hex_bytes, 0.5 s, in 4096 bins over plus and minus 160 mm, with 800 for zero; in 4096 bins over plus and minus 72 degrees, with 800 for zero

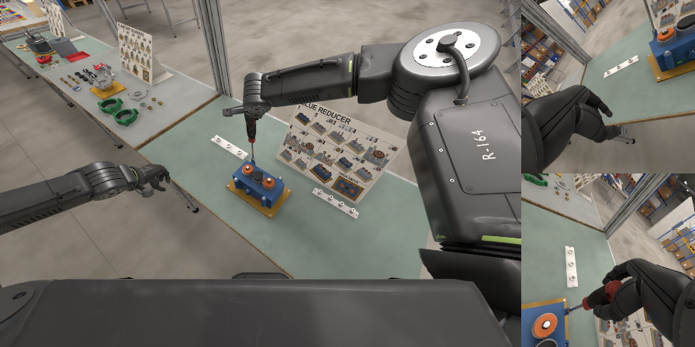R -33 404 464, 1 100 -1, -17 1 99, 36, tips 12 14 105, 20 64 106, 5 62 105, -8 34 48, -18 33 45. L -321 508 296, 0 100 0, -17 0 -99, 10, tips 13 -24 105, 13 -56 106, 5 -37 62, -9 -34 55, -18 -33 50. Base. Head 0 56. Camera 1550, 0 83 56, 100 0 0

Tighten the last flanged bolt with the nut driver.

7FE8047FC7FF7F822388C8008008007F48028018008008007FD7FA8467FB80181C8057FF7FE800800800E16800800800800800800800800800800800800800800800800800800800800
